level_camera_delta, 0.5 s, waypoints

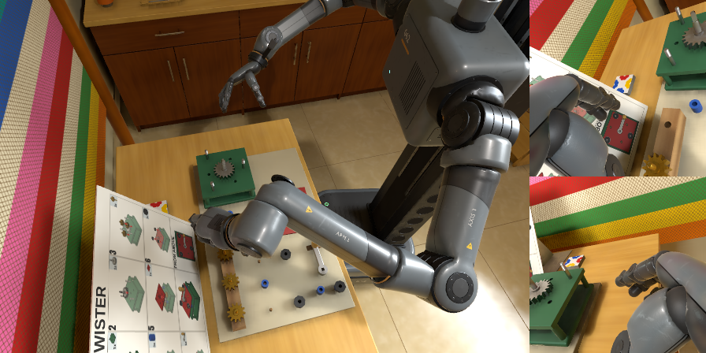R -50 712 728, 13 60 -79, -99 3 -14, 96, tips 17 -13 122, 29 106 123, 6 107 125, -18 107 121. L -78 669 279, 0 100 0, 84 0 -54, 96, tips 17 13 122, 29 -106 124, 6 -107 125, -13 -40 66. Base. Camera 827, 2 84 55, 100 -2 0

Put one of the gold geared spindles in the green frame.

R500500500t500500500 L500500501500499499478t500500500i500501501m500559466r500500499 B500500500
